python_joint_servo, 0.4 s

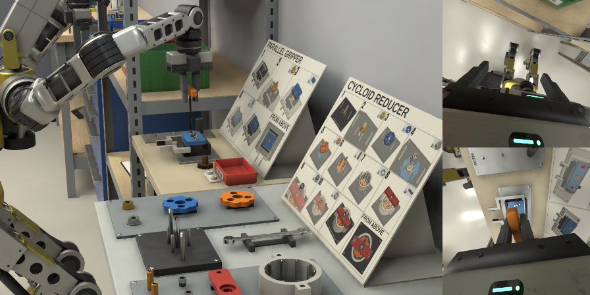R joints 142 48 -125 85 -58 100 120, 445 -309 144, 0 0 -100, 100 -2 0, 17. L joints 127 33 -68 107 138 -115 92, 255 114 224, 0 0 -100, 0 -100 0, 110. Torso joints 239. Base. Camera -194 -2085 584, 36 89 -29, 92 -38 -1
right.servo_j([2.475, 0.834, -2.178, 1.479, -1.021, 1.744, 2.098])
right.gripper.move(0.017)
left.servo_j([2.225, 0.574, -1.185, 1.874, 2.401, -2.010, 1.611])
left.gripper.move(0.110)
torso.move(0.239)
base.move(0.000, 0.000, 0.000)

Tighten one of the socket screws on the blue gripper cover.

right.servo_j([2.405, 0.854, -2.070, 1.468, -1.069, 1.791, 1.254])
right.gripper.move(0.000)
left.servo_j([2.226, 0.573, -1.185, 1.871, 2.402, -2.012, 1.611])
